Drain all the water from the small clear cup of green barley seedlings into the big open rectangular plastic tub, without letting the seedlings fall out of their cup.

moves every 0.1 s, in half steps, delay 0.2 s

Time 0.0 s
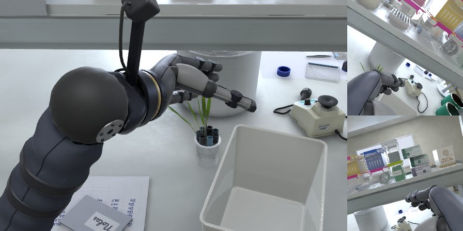C536 R634559310433544560546461580096t515488623i521606624m504606625r487607622l472604602e670621230 L513563360591536521527489404096t515512623i521394624m504394625r487393622l472396602e436613324

hold
L497504506500498502500
L492512513500496504500
L483524526497492508500
L475538541496486514500
L467552556496480520500
L457564569495476524500
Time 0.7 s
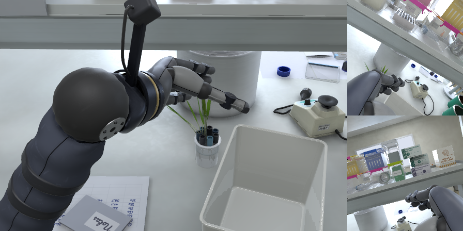C536 R634559310433544560546462580096t515488623i521606624m504606625r487607622l472604602e670621230 L510567365588541524531489406096t515512623i521394624m504394625r487393622l472396602e436615323

L453570577495474528500
L454574581497474528500e495506473
L456576581499478528500e495508475
L456576579501482526500e497510477
L456578579505488523500
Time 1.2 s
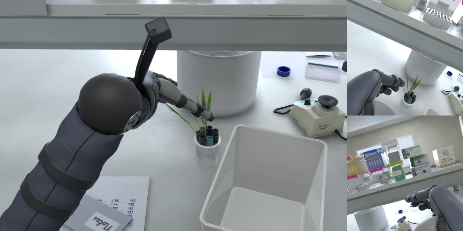C536 R634559310433544560546461580096t515488623i521606624m504606625r487607622l472604602e670621230 L498586385570560539552495415096t515512623i521394624m504394625r487393622l472396602e434617315

L456582579508492517500
L457586577510498513500
L458588578515504510500
L462590578518510504500e512550485
L466594579520514500500e515556492
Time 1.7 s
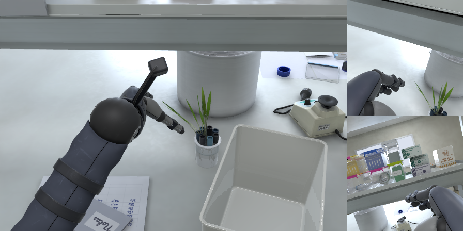C536 R634559310433544560546462580096t515488623i521606624m504606625r487607622l472604602e670621230 L486608407556568547557509418096t515512623i521394624m504394625r487393622l472396602e434622308

L475598576523518495500e517554496
L483602573525522491500e516546504
L496600566525524489500e516538516
L511594558524522489500e521540529
L525584545522516488500
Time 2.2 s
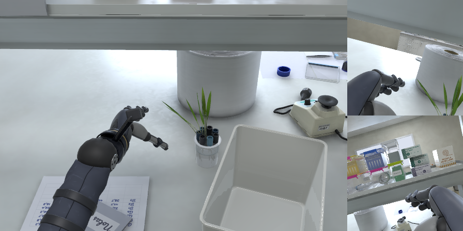C536 R634559310433544560546461580096t515488623i521606624m504606625r487607622l472604602e670621230 L480634427567557548543524413096t515512623i521394624m504394625r487393622l472396602e438635307

L536572533515510490500
L542554521511508493500
L541538513506506497500
L533526508
L519518506e501500508
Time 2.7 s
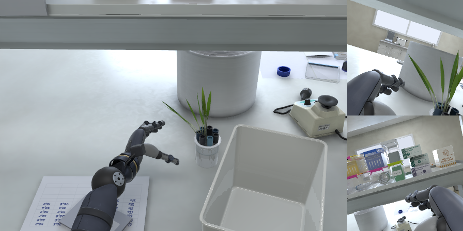C536 R634559311433544559546462580096t515488623i521606624m504606625r487607622l472604602e670621230 L489653436577543546533534412096t515512623i521394624m504394625r487393622l472396602e447650314

L510508503e497496506
Le496496502
hold
L500500500
hold
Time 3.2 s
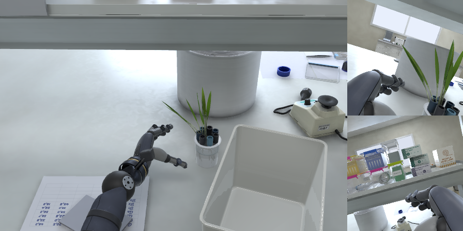C536 R634559310433544560546462580096t515488623i521606624m504606625r487607622l472604602e670621230 L493656437578543546533534412096t515512623i521394624m504394625r487393622l472396602e448651316

L505502505
L515504512
L530508522e501490526
L545514532e499478540
L556518533e500476548
L559520529e513498544
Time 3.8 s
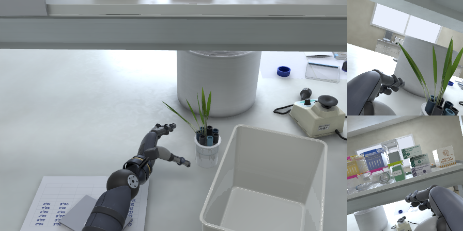C536 R634559310433544559546462580096t515488623i521606624m504606625r487607622l472604602e670621230 L496657440578543546533534412096t515512623i521394624m504394625r487393622l472396602e448650319

L556516523e533530530
L546514520e544548519
L533512514e537540512
L521508509500500500500t500499500i500501500m500501500r500501500e523524507
L512502503t500491501i500509501m500509500r500509500l500507504e514514504
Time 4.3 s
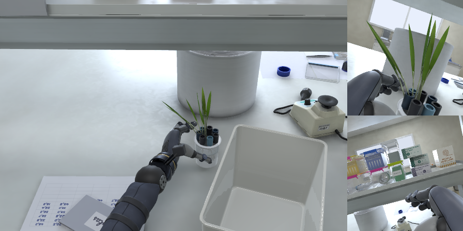C536 R634559311433544559546462580096t515488623i521606624m504606625r487607622l472604602e670621230 L511662447578543546533534412096t515512623i521394624m504394625r487393622l472396602e454653329

L508502501t500488501i500513501m500512500r500512500l500509505e510510501
Lt500485501i500513501m500512500r500512500l501509504e506506501
Lt500487500i500512500m500512500r500512500l501510504
Lt500488500i500511500m500512500r500512500l500508502
Lt499500500i500509500m500511500r500511500l500509501
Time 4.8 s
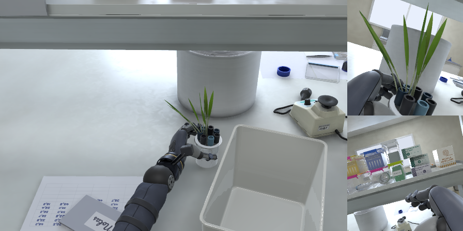C536 R634559310433544559546462580096t515488623i521606624m504606625r487607622l472604602e670621230 L514663449578543546533534412078t515499624i521408626m504406625r488405622l472405607e458657330

Lt500492500i500501500m500499500r500502500l500503500
Lt501479499i500503500m500500499
Lt501468496i500508499m500502499
L500494500t501474497i499511500m500507499
L498484500t501475496i499516499m500513499r500503500l500503500
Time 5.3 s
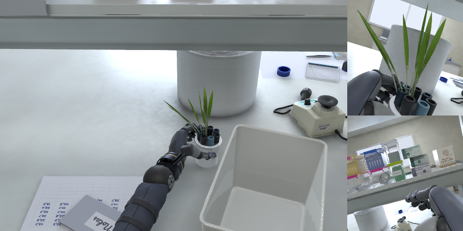C536 R634559310433544560546462580096t515488623i521606624m504606625r487607622l472604602e670621230 L514663449578543546533534412065t515493624i521414625m504411625r488416622l472414609e458657330

L498464500502502500500t502475496e491488505
L500442498502504500500t503474496e477468509
L497416492500508500500r500503500
L494396481500516500500e448420510
L495384475500522500500e455422509
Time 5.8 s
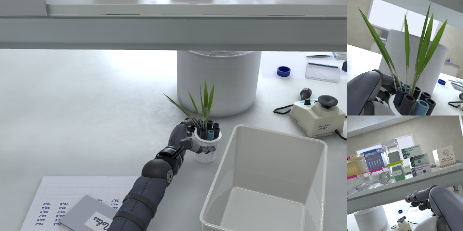C536 R634559311433544559546462580096t515488623i521606624m504606625r487607622l472604602e670621230 L514656449578543545532534412062t514491624i520415625m503411625r487417622l472417609e456654331

L496384469500528500500e477452509
L499386462500534500500e497482512
L501386456500538500500e504490519
L510390447500538498500e505486523
L524398434500538498500e505484523
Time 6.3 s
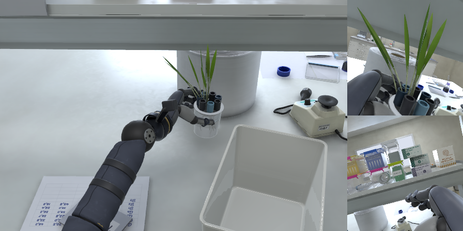C536 R634559310433544559546462580096t515488623i521606624m504606625r487607622l472604602e670621230 L513627441586543527512534407062t515491624i520416625m503412625r487418622l472417609e448639334

L541416424502538500500
L560436419504536502500
L570462418507532505500
L572490420513528510500e504506502
L561506429513520510500e503514494
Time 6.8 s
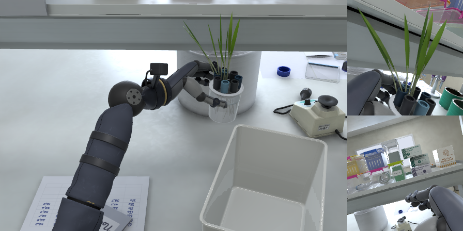C536 R634559311433544559546462580096t515488623i521606624m504606625r487607622l472604602e670621230 L522603422590544497479535409062t515491624i520416625m503412625r487418622l472417609e448635339

L546510439511514505500
L530512451506508503500
L518510466502504500500
L508504481502502500500
Lt502471495m501510499r500504500l500501500
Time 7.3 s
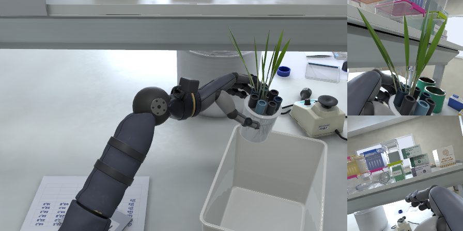C536 R634559311433544559546462580096t515488623i521606624m504606625r487607622l472604602e670621230 L537604403585551486462542417062t515491625i520416625m503412625r487418622l472417609e448637337

hold
L500498500
hold
L500498498504502500500
L502500500507502505500
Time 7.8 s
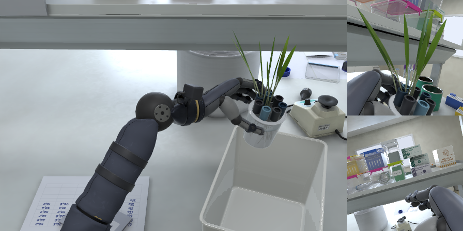C536 R634559311433544559546462580096t515488623i521606624m504606625r487607622l472604602e670621230 L538604401585551486461542418062t515491624i520416625m504412625r487419622l472418609e448638336

L502502500517504508500
L504502498527506513500
L504500497530506516500e507502511
L505498495532506516500
L505500495535508514500
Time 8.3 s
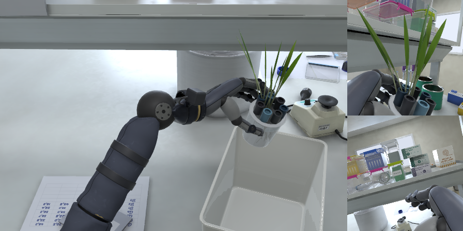C536 R634559311433544559546462580096t515488623i521606624m504606625r487607622l472604602e670621230 L538605401581557490456549425062t515491624i520416625m504412625r487419622l472418609e448637337

L505500495535508514500
L505500495533508514500
L505498493531506512500
L505498493529506512500
L505498493527506511500e505506505
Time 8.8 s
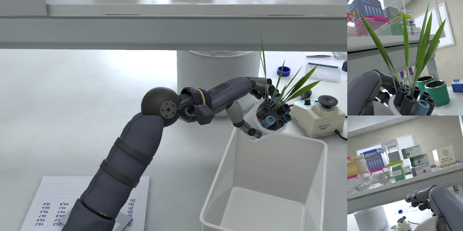C536 R634559311433544559546462580096t515488623i521606624m504606625r487607622l472604602e670621230 L539606401572569505444562446062t516491624i520416625m504412625r487419622l472418609e449637339

L505498493527506509500e507508505
L505500493527506509500e506508503
L505500493525506509500
L503498492525506509500
L503498490527506507500
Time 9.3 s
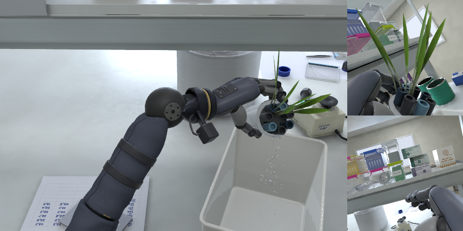C536 R634559311433544559546462580096t515488623i521606624m504606625r487607622l472604602e670621230 L540606399566573519435568466062t516491624i520416625m504412625r487419622l472418609e451639340

L503496490527506507500
L503496490527506507500
L503498490527504509500
L503500488527504507500
L501498488527506507500e506514497
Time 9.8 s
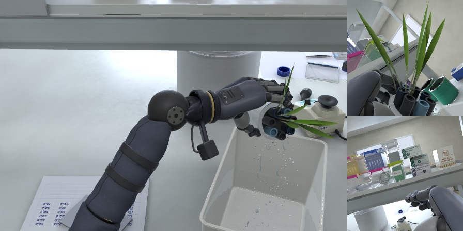C536 R634559311433544559546462580096t515488623i521606624m504606625r487607622l472604602e670621230 L541605398562571534428569487062t516491625i521416625m504412625r487419622l472418609e451640340

L501498490525506507500e508516499
L503498488525506507500
L503500488528506505500
L501498488528506505500
L501498488528506505500
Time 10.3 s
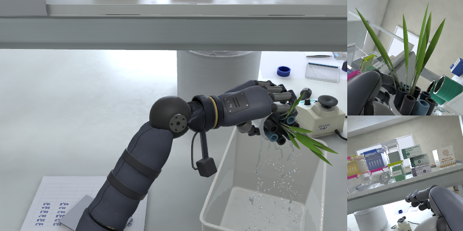C536 R634559311433544559546462580096t515488623i521606624m504606625r487607622l472604602e670621230 L542605395559565548424564507062t516491625i521416625m504412625r487419622l472418609e452643339

L501498488528506505500
L503502488528506505500
L501502488528506505500e495504487
L501502490526506505500e492502485
L501502490526506505500
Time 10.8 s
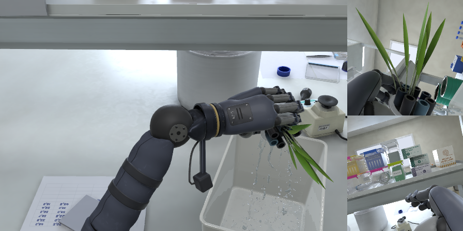C536 R634559311433544559546462580096t515488623i521606624m504606625r487607622l472604602e670621230 L542605393559553560422556527062t516491624i521416625m504412625r487419622l472418609e453646336

L501502492522504503500
L500502496516504502500
L500500498510502501500
L500500498
hold
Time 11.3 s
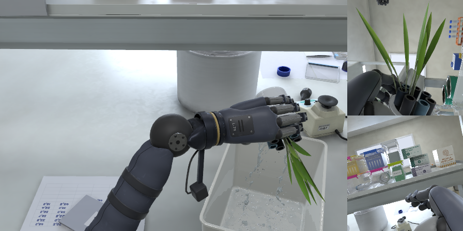C536 R634559310433544559546462580096t515488623i521606624m504606625r487607622l472604602e670621230 L543605391560542568421545542062t516491624i521416625m504412625r487419622l472418609e453649333

hold
hold
hold
hold
hold
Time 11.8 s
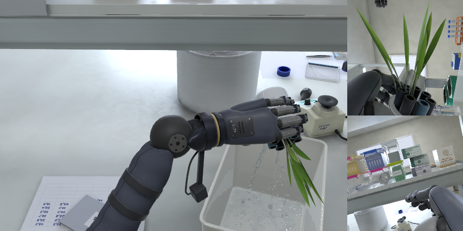C536 R634559310433544559546462580096t515488623i521606624m504606625r487607622l472604602e670621230 L543605391560541569421544543062t516491624i521416625m504412625r487419622l472418609e453649333

hold
hold
hold
hold
hold
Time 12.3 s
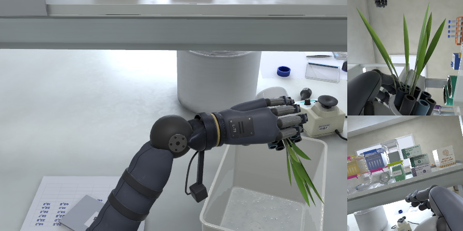C536 R634559310433544559546462580096t515488623i521606624m504606625r487607622l472604602e670621230 L543605391560541569421545543062t516491624i521416625m504412625r487419622l472418609e453649333

hold
hold
hold
hold
hold
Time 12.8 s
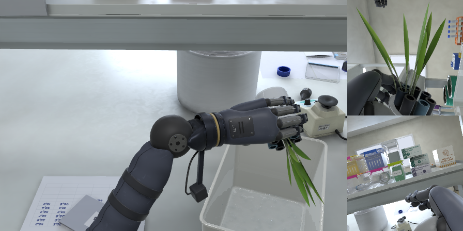C536 R634559310433544559546462580096t515488623i521606624m504606625r487607622l472604602e670621230 L543605391560541569421545543062t516491624i521416625m504412625r487419622l472418609e453649333

hold
hold
hold
hold
hold
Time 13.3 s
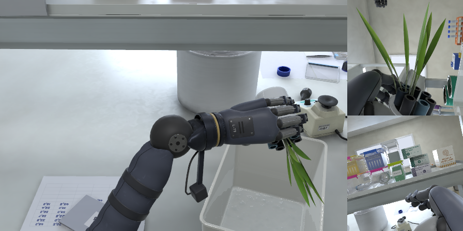C536 R634559310433544559546462580096t515488623i521606624m504606625r487607622l472604602e670621230 L543605391560541569421545543062t516491624i521416625m504412625r487419622l472418609e453649333

hold
hold
hold
hold
hold
